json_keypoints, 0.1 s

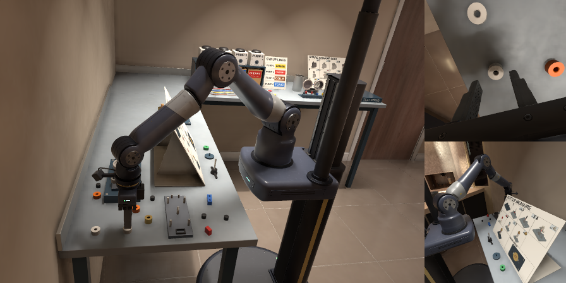R 588 230 51, 0 0 -100, 0 -100 0, 44. Base. Camera 554 989 676, -22 -88 -43, -98 19 11
{"arm": {"points": [588.0, 231.0, 170.6, 588.2, 262.4, 50.4, 588.5, 198.5, 50.7]}, "base": [0.0, 0.0, 0.000]}

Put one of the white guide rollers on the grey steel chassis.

{"arm": {"points": [589.3, 230.6, 164.4, 589.5, 261.9, 44.3, 589.7, 198.0, 44.6]}, "base": [0.1, -0.1, 0.000]}
